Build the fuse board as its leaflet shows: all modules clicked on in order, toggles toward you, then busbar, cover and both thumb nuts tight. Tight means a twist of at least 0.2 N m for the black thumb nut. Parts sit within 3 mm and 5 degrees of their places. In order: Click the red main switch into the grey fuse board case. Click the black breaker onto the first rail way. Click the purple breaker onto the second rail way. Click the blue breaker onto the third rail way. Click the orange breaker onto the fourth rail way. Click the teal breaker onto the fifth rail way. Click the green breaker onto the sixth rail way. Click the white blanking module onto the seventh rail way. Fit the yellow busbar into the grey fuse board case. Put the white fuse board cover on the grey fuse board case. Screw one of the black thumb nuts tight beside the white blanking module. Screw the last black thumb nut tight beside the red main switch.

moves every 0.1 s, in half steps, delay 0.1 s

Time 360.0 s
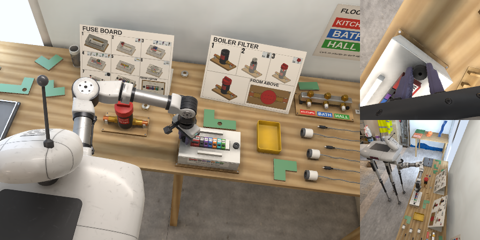C556 R521829444500600500438500579025e431756445

R499506502500624500500
R501506503500624500500
R501506503500624500500
R502506501500624500500
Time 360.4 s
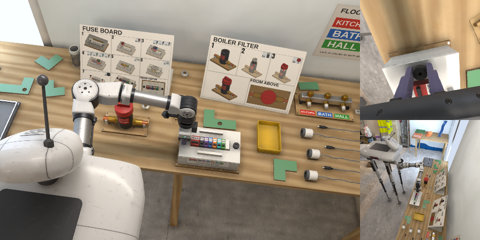C556 R521829444500600500521500598025e431759445

R502506501500624500500
R502506501500626500500
R502506501500626500500
R502506501500624500500
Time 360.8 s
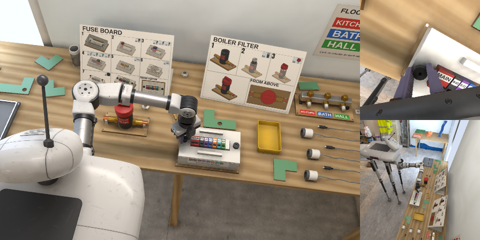C556 R521829445500600500589500546025e431761446

R502506501500624500500
R502506501500624500500
R502506501500624500500
R502506501500624500500
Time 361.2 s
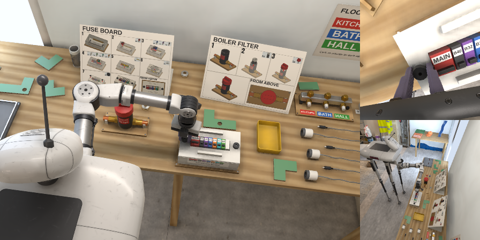C556 R521829444500600500592500460025e431762446

R502506501500624500500
R502506501500616500500
R502506501500576500500
hold
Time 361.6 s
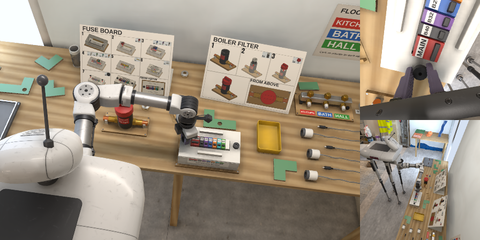C556 R521829444500600500530500405025e431763446

R501506503500506500500
hold
hold
R501506503500500500515
R501506503500500500506
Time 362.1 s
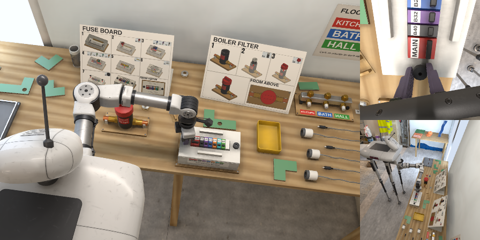C556 R521829444500600500517500401025e431763446

hold
hold
R500500500500492500500
R498484499500452500500e500500500
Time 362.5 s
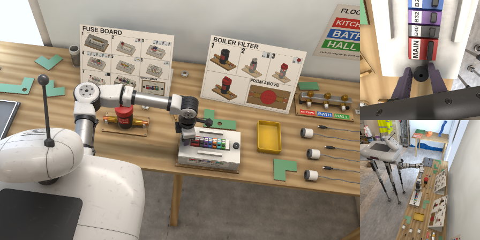C556 R522830445500600500517500402031e432763446

R496472498500406500500e496486498
R496474498500382500500e496484498
R498482499500378500500e501482498
R498492499500376500500
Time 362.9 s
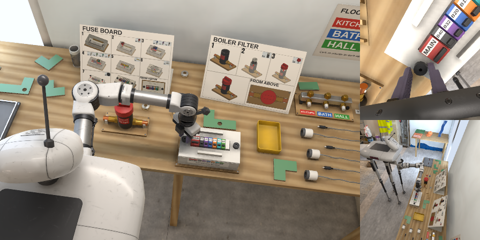C556 R521825444500600500574500433031e431761446

R500498500500376500500
R500500500500376500500
R501500498500376500500
R500500500500376500500
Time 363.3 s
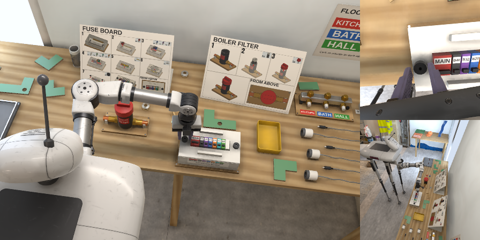C556 R521825444500600500599500515031e431758445

R500500500500378500500
R500500500500378500500
R500500500500376500500
R500500500500376500500
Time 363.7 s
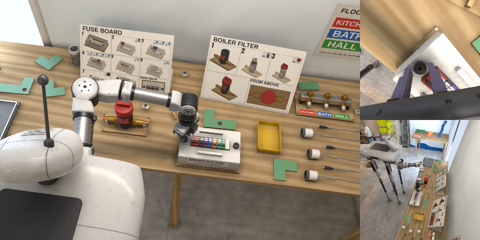C556 R521825444500600500551500586031e431755445

R500500500501376498500
R500500500501376498500
R500500500500376500500
R502500501500376500500
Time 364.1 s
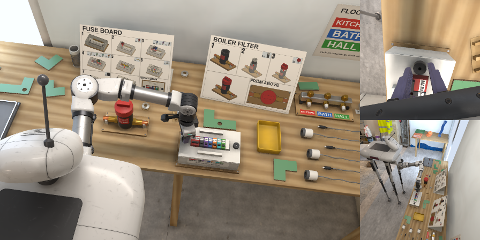C556 R521825444500600500466500594031e431752444

R500500500500376500500e503486497
R500498500500378500500
R500500500500378500500
R500500500500376500500
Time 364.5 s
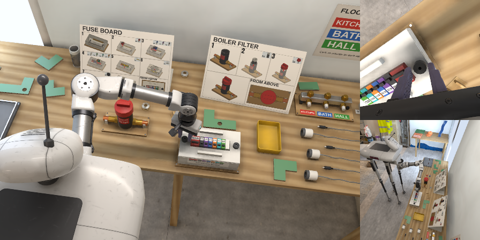C556 R521825444500600500406500533031e432748443

R500500500500376500500
R500506500500376500500
R500512500500376500500
R500518500500376500500
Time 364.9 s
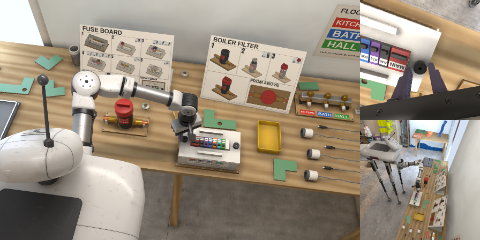C556 R521826444500600500415500447031e434743442

R500520500500386500469
R500516500500426500500
R499506502500470500500
hold
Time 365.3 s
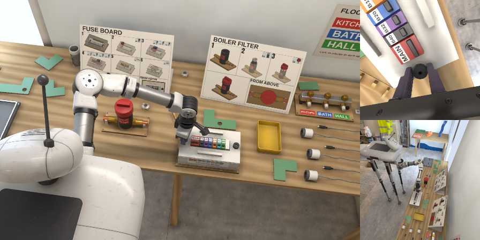C556 R521829444500600500465500406026e436740441

R499500502500508500500
R500502500500550500500
R500502500500596500500
R500502500500620500500
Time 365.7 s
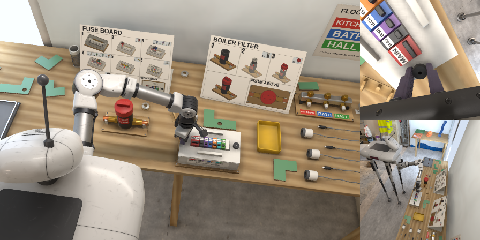C556 R521829444500600500445500416025e436741441

R500502500500624500500
R500502500500624500500
R500502500500624500500
R500504500500624500500
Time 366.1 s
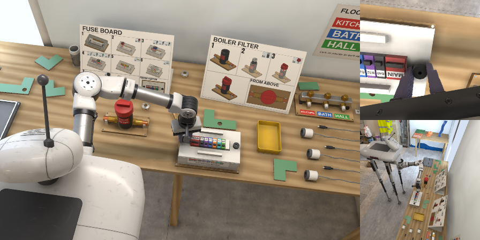C556 R521829444500600500401500489025e434746443

R502504501500624500500
R502504501500626500500
R502504501500626500500
R500502500500624500500
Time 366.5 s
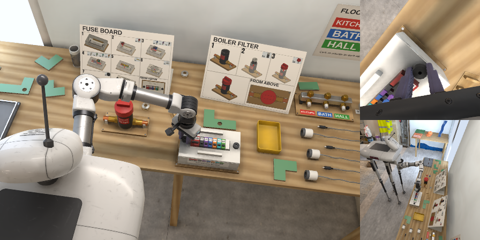C556 R521829444500600500430500571025e433750444

R500502500500624500500
R500502500500624500500
R500502500500624500500
R500502500500624500500
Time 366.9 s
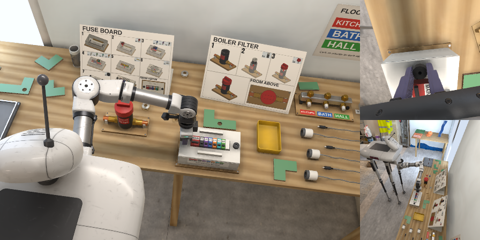C556 R521829444500600500511500599025e432754445

R500502500500624500500
R500502500500624500500
R500502500500624500500
R500502500500624500500
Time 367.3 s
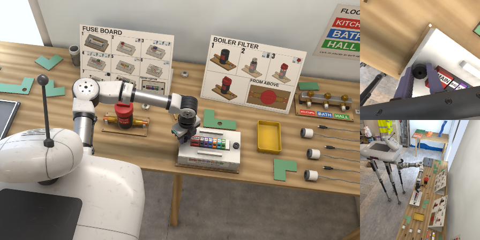C556 R521829444500600500584500554025e432756445

R500502500500624500500
R500502500500624500500
R500502500500624500500
R499502502500624500500
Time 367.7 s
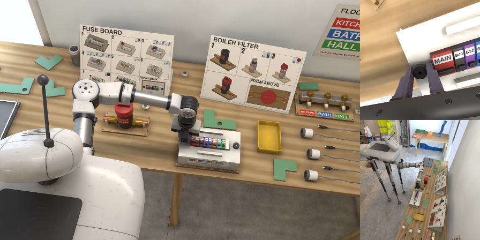C556 R521829444500600500595500469025e431759445

R499502502500624500500
R499502502500624500500
R499502502500616500500
R499502502500576500500
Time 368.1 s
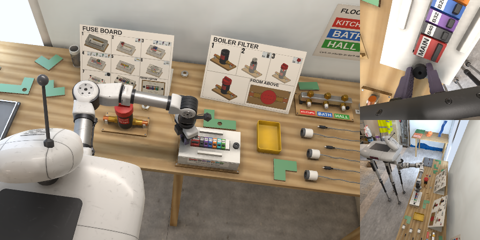C556 R521829444500600500537500407025e431761446

hold
hold
R499502502500500500500
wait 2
R499502502500498500514
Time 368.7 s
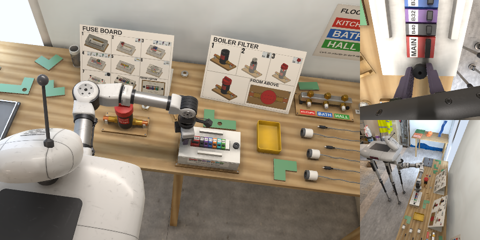C556 R521829444500600500514500401025e431761446

R499502502500498500506
hold
hold
R500500500500490500500
R500488500500450500500
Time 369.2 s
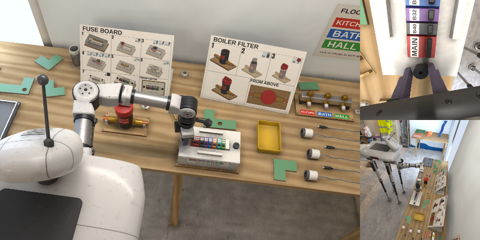C556 R521829445500600500515500401031e431761446

R500478500500406500500e503490499
R500478500500382500500
R500484500500378500500
R500490500500376500500
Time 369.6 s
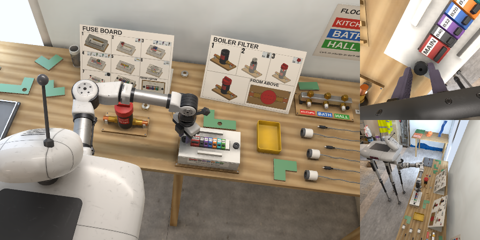C556 R521826444500600500572500431031e431759445

R500496500500376500500
R500500500500376500500
R502502501500376500500
R503502499500376500500
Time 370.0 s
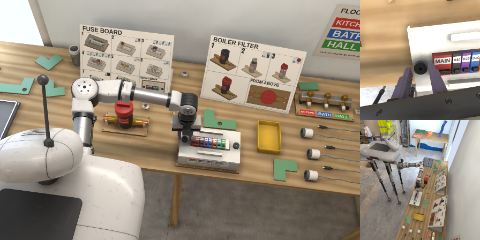C556 R521825445500600500599500513031e431756445

R501500498500378500500
R499498497500378500500
R498498499500376500500
R500500500500376500500
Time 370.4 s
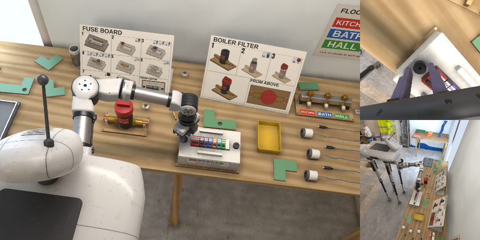C556 R521825444500600500553500585031e432753444

R500500500500376500500
R500500500500376500500
R499500502500376500500
R500500500501376498500
